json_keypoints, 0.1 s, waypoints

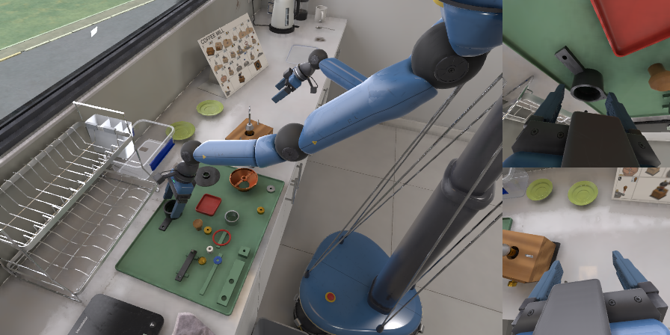R 621 -206 1002, 61 24 -75, 36 -93 0, 94. L 657 444 898, 24 39 -89, -86 52 0, 78. Base. Camera 91 845 1737, 37 -59 -71, -84 -54 1
{"right": {"points": [547.4, -234.2, 1092.6, 600.8, -152.8, 1002.3, 641.5, -259.3, 1002.3]}, "left": {"points": [628.4, 397.2, 1004.9, 614.9, 468.9, 897.9, 698.5, 418.7, 898.1]}, "base": [0.0, 0.0, 0.000]}

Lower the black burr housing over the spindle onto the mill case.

{"right": {"points": [547.5, -234.2, 1092.9, 601.6, -153.2, 1002.6, 641.4, -260.0, 1002.6]}, "left": {"points": [629.4, 396.2, 1001.1, 617.3, 466.0, 894.0, 696.5, 420.0, 894.2]}, "base": [0.0, 0.1, -0.001]}
